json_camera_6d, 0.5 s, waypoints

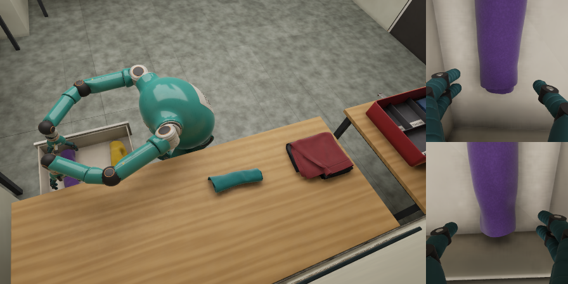R -852 58 1554, -8 55 83, -93 26 -27, 114, tips 0 -66 145, 12 65 146, -12 65 147. L -779 218 1456, -9 55 83, 93 -26 27, 103, tips 0 61 145, 12 -59 147, -12 -60 147. Base. Camera 2130, 8 -55 -83
{"right": {"position": [-0.852, 0.058, 1.554], "rotation": [0.362, 0.794, -0.489, -0.929, 0.259, -0.266], "gripper": 0.114, "thumb": [0.000, -0.066, 0.145], "index": [0.012, 0.065, 0.146], "middle": [-0.012, 0.065, 0.147]}, "left": {"position": [-0.779, 0.218, 1.456], "rotation": [-0.358, -0.796, 0.487, 0.930, -0.255, 0.266], "gripper": 0.103, "thumb": [0.000, 0.061, 0.145], "index": [0.012, -0.059, 0.147], "middle": [-0.012, -0.060, 0.147]}, "base": [0.000, 0.000, 0.000]}

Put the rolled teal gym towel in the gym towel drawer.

{"right": {"position": [-0.841, 0.013, 1.491], "rotation": [0.362, 0.794, -0.489, -0.918, 0.211, -0.337], "gripper": 0.114, "thumb": [0.000, -0.066, 0.145], "index": [0.012, 0.064, 0.147], "middle": [-0.012, 0.065, 0.147]}, "left": {"position": [-0.768, 0.172, 1.393], "rotation": [-0.359, -0.795, 0.489, 0.919, -0.209, 0.334], "gripper": 0.104, "thumb": [0.000, 0.061, 0.145], "index": [0.012, -0.060, 0.147], "middle": [-0.012, -0.060, 0.147]}, "base": [0.000, 0.000, 0.000]}
